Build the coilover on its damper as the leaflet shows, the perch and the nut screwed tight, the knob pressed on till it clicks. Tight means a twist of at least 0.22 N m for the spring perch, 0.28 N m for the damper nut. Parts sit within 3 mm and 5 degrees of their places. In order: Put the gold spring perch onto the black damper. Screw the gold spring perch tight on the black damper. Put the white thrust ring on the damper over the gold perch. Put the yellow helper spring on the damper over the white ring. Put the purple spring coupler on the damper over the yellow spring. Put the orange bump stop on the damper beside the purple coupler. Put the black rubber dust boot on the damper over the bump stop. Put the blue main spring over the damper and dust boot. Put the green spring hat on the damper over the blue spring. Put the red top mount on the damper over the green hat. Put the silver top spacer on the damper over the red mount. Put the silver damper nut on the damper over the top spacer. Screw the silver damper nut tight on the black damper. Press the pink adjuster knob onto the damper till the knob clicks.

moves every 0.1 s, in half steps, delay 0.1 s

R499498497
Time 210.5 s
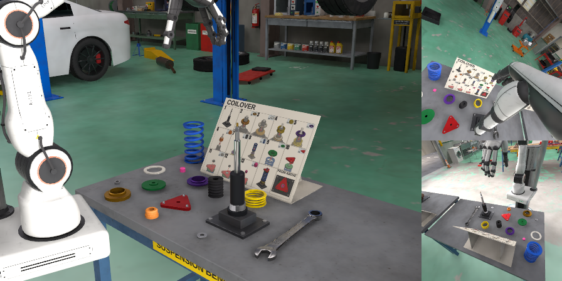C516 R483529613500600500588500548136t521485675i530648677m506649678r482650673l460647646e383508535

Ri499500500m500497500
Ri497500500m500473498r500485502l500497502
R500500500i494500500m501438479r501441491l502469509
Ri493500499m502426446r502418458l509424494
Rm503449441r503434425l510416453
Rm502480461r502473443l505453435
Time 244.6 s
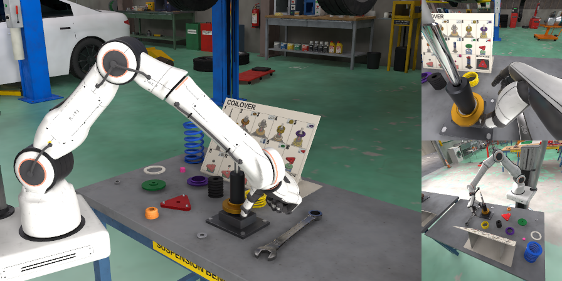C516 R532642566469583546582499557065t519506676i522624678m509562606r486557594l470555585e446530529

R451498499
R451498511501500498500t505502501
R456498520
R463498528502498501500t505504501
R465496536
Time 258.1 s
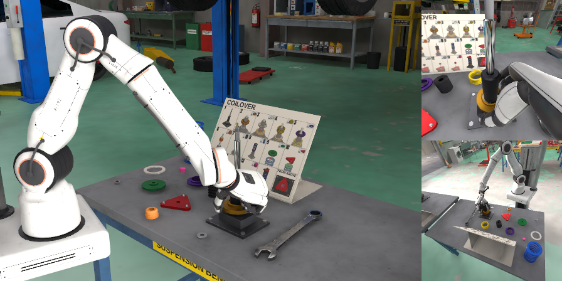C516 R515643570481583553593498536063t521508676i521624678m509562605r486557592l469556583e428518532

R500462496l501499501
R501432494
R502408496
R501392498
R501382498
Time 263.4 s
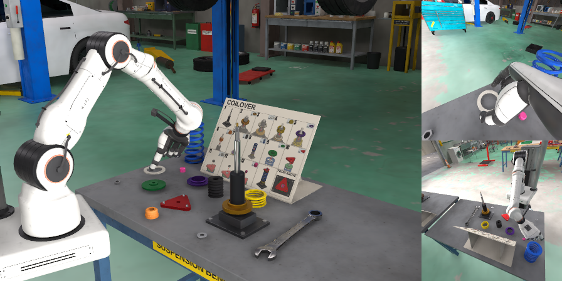C516 R442650681449586499502502600055t522514676i521618678m509562605r486557594l470555585e427532586

R499510497
Rt500499500
hold
hold
Rt500506500i500495500
hold
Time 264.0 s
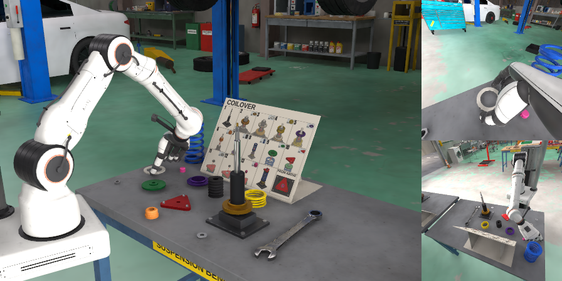C516 R442654681450587500502502600056t522513676i522618678m509562606r486557594l469555585e428533587

Rt500505500i500495500
Rt500504500i500495500
Rt499504500i499495500
Rt499504500i499495500
Rt500504500i500495500
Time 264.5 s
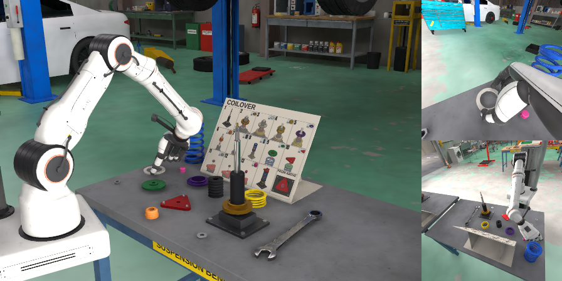C516 R442654681450587500502501600045t521521676i522613678m509562606r486557594l469555585e428533587

Rt500504500i500499500
Rt500504500i500501500
Rt500504500
Rt500505500
Rt500505500
Rt500505500
hold
Rt499505500
hold
Rt499501500i500498500l501500499
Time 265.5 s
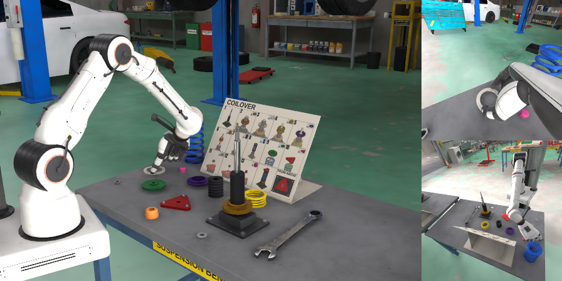C516 R442653681450587499502502600036t522530677i522612678m509562606r486557594l469555585e428533587

Rt499505499i500493500m500500497r500501498l501500498
Rt500510498i501488499m500499495r500500496l501500496
Rt500512497i501487498r500500496
Rm500500495r500500496l501501496
Rm500500495r500500496l501501496
Rt500512498m500500496r500500496
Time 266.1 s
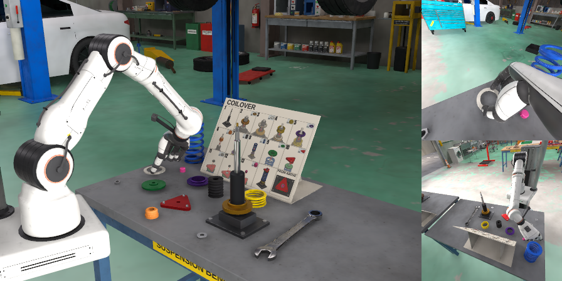C516 R442653681450587500502502600033t522531676i522608678m509561600r486557589l470556580e428533587

Rm500500496r500501496l500501497
Rm500500496r500501496l500501497
Rm500500496r500501496l500501497
Rm500501496r499501497l500501497
R499492497
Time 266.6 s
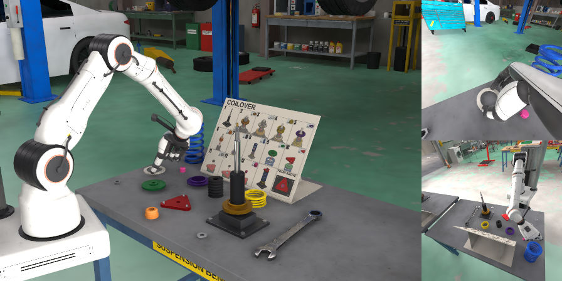C516 R442653681450587500502502600033t522531676i522608678m509561593r486558583l470558575e428533587

R499480497m500502498r499502498l500501498
R502456492
R508434480500504500500
R520416463500512500500r500502499
R532408444500518500500
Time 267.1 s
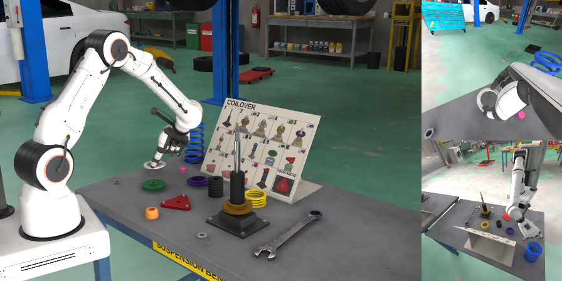C516 R443645679450587501504502600034t522531676i522608678m509564589r486560580l469559572e425529583

R542402429500522500500
R545406424499524502500
R544408426497524501500
R542406425497524501500
R542404425497524501500
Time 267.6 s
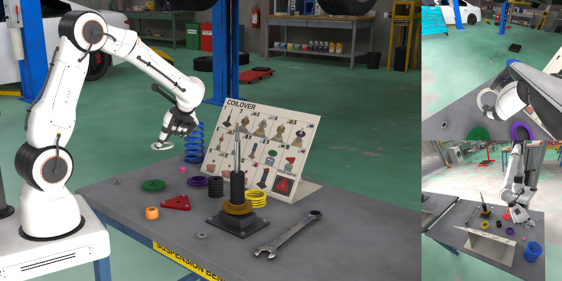C516 R454621663452587512525501597034t521531676i522608678m509564589r486561580l469559572e414515562

R545406427497522501500
R548410426497522501500
R548416421497524501500
R550418413499524502500
R552428410499524502500
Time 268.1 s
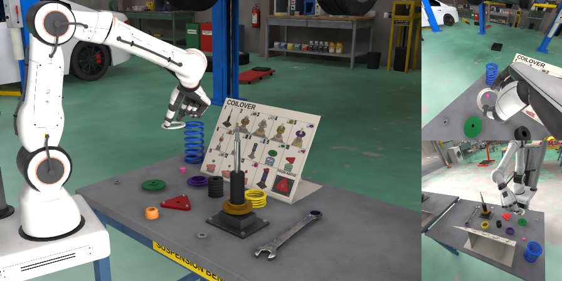C516 R466596643456587523548501588034t521531676i522608678m509564589r486561580l469559572e399509546

R558434406497524501500
R558442406497524501500
R561448401497524501500
R560454398497524501500
R564458396497524501500
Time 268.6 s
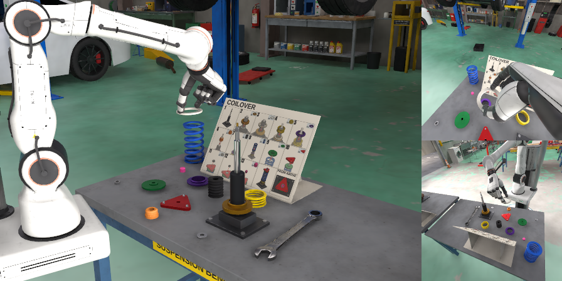C516 R481579619462586534567501574034t521531676i522608678m509564589r486561580l469559572e390508540

R562466395497524501500
R563476393497524501500
R562482390497524501500
R562490390497524501500
R564500396498524499500
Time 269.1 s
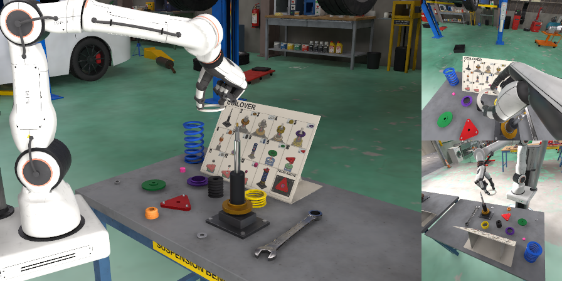C516 R499571591470586542583501556034t522531676i522608678m509564589r486561580l469559572e390508539

R561506406498522499500
R548510421497518501500
R530508448498512499500
R512504477
hold
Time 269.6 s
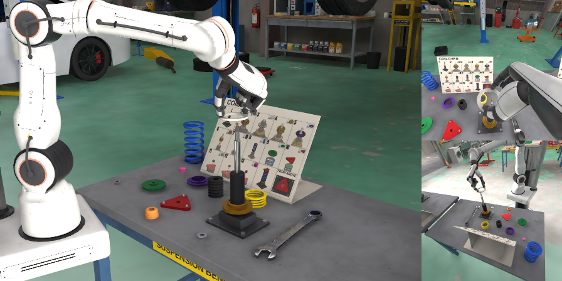C516 R513572569478586546591502541034t521531676i522608678m509564589r486561580l469559572e396508538

hold
R500500500
hold
R500502500
hold
hold
